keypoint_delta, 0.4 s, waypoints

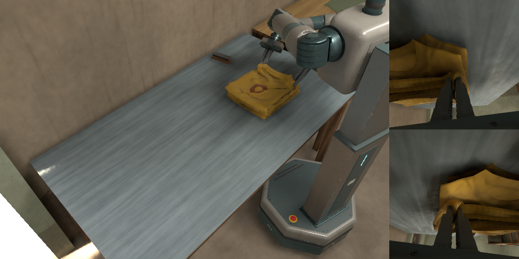R 350 1115 1533, -47 63 -62, 76 -7 -64, 7. L 508 1115 1376, -61 64 -47, 65 7 -76, 7. Base. Camera 1185, -2 73 68, 100 3 0

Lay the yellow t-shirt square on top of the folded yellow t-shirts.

R502498504504502498497503504 L503499504498502504504502497 B500500500
